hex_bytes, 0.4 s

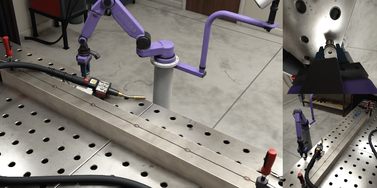R -303 1136 1810, 0 100 -1, 27 1 96, 40. Camera 1186, 1 58 82, 100 -2 0

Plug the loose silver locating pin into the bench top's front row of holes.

7FD7F687E7F27F5800AD2
